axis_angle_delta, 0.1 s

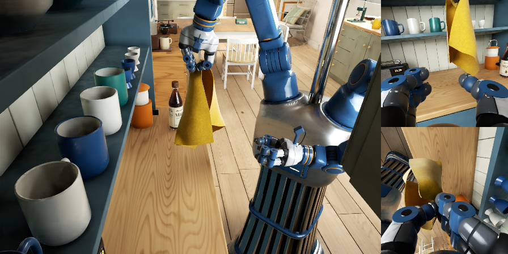R 479 -228 1335, 1 -31 -95, 52 -81 27, 0, tips 0 -18 113, 18 -4 113, -16 -1 115. L 401 -4 1102, 56 -82 12, -82 -57 -5, 45, tips 0 34 115, 15 -33 117, -15 -33 117. Camera 1069 286 1588, -64 -57 -51, -66 75 1

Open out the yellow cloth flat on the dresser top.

right position: 0.3 0.2 0.2; rotation: -0.09 0.05 -0.99 7.0; thumb: 0.0 0.9 -0.5; index: -0.3 -0.7 -0.5; middle: 0.1 -1.0 -0.8
left position: -0.2 -1.2 -0.9; rotation: -0.56 0.43 0.71 3.5; gripper: 4.6; thumb: 0.0 0.1 0.0; index: 0.0 0.0 0.1; middle: 0.0 0.0 0.1
